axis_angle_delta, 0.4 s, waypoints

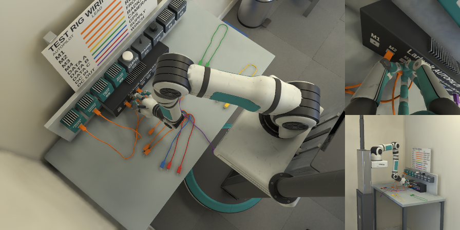R 577 159 904, 85 0 -53, -17 -95 -26, 6, tips 0 -9 142, 8 -2 142, 5 8 142, -4 14 144, -11 -11 144. Base. Camera 192 420 2126, 16 -24 -96, -79 -61 2

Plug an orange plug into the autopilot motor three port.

position: 0.9 0.0 0.1; rotation: 0.34 0.94 0.02 1.1; gripper: 0.7; thumb: 0.0 1.6 -1.1; index: -2.2 0.7 -1.9; middle: -1.4 -2.1 -1.9; ring: 1.4 -2.8 -2.3; little: 2.7 1.8 -2.3
